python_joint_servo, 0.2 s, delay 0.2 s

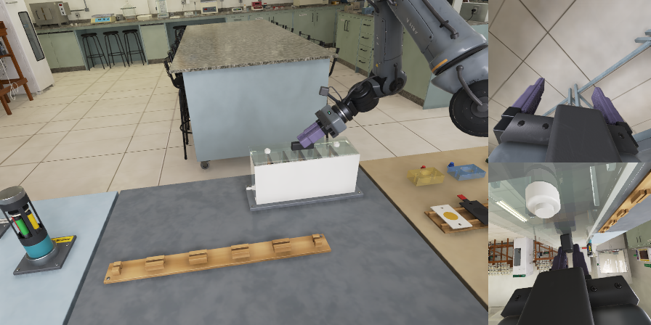R joints 14 137 -138 128 73 -2 -83, 14 -657 997, 61 -53 -59, 61 79 -9, 16. L joints 35 -14 -26 68 15 -106 15, 569 -7 811, 0 0 -100, 0 -100 0, 94. Torso joints 360. Base. Camera 708 -177 1415, -58 -64 -50, -71 70 -7
right.servo_j([0.240, 2.391, -2.413, 2.239, 1.268, -0.027, -1.443])
right.gripper.move(0.016)
left.servo_j([0.616, -0.247, -0.447, 1.186, 0.256, -1.850, 0.256])
left.gripper.move(0.094)
torso.move(0.360)
base.move(0.000, 0.000, 0.000)

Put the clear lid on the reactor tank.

right.servo_j([0.231, 2.388, -2.414, 2.244, 1.260, -0.021, -1.440])
right.gripper.move(0.000)
left.servo_j([0.615, -0.248, -0.448, 1.187, 0.256, -1.850, 0.257])
